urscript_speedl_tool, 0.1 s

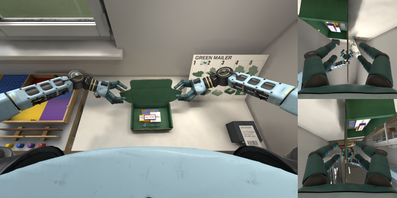R 162 518 311, -84 53 -8, 3 -10 -99, 40, tips 19 -28 131, 19 28 131, -19 28 131, -19 -28 131. L -142 522 304, 85 53 -2, -3 9 99, 54, tips 19 35 131, 19 -35 131, -19 -35 131, -19 35 131. Base. Head 0 62. Camera 1473, 0 88 47, 100 0 0

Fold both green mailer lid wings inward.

speedl(in_tool([0.000, 0.000, 0.000, 0.00, 0.00, 0.00]), a=5) # right
rq_move(179) # right
set_thumb([0.000, 0.051, 0.003]) # right
set_index([0.000, -0.051, 0.008]) # right
set_middle([0.000, -0.046, 0.002]) # right
set_ring([0.000, 0.045, 0.000]) # right
speedl(in_tool([0.000, 0.000, 0.000, 0.00, 0.00, 0.00]), a=5) # left
rq_move(146) # left
set_thumb([0.000, -0.054, -0.004]) # left
set_index([0.000, 0.056, 0.001]) # left
set_middle([0.000, 0.056, 0.000]) # left
set_ring([0.000, -0.047, 0.000]) # left
set_base([0.000, 0.000, 0.00])
set_head([0.00, 0.00])
